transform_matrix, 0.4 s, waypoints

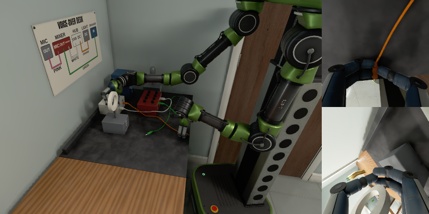R 788 -100 136, 37 73 -58, -59 -29 -75, 0, tips 0 -4 127, 12 4 129, -12 4 129. L 377 0 -1, 1 -1 -100, -44 -90 0, 5, tips 0 12 128, 12 -10 130, -12 -11 130. Base. Camera 571 786 688, -7 -84 -54, -100 7 2
right matrix: 0.714 -0.595 0.370 0.788 -0.622 -0.295 0.726 -0.100 -0.323 -0.748 -0.580 0.136; gripper: 0.000; thumb: 0.000 -0.004 0.127; index: 0.012 0.004 0.129; middle: -0.012 0.004 0.129
left matrix: 0.896 -0.444 0.014 0.377 -0.444 -0.896 -0.009 0.000 0.016 0.002 -1.000 -0.001; gripper: 0.005; thumb: 0.000 0.012 0.128; index: 0.012 -0.010 0.130; middle: -0.012 -0.011 0.130
base: 0.000 0.000 0.000

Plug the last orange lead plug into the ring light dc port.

right matrix: 0.714 -0.594 0.371 0.788 -0.623 -0.296 0.725 -0.100 -0.320 -0.748 -0.581 0.135; thumb: 0.000 0.000 0.125; index: 0.012 0.001 0.128; middle: -0.012 0.001 0.128
left matrix: 0.896 -0.444 0.013 0.377 -0.444 -0.896 -0.007 0.001 0.014 0.001 -1.000 0.024; gripper: 0.000; thumb: 0.000 0.007 0.126; index: 0.012 -0.006 0.129; middle: -0.012 -0.007 0.128
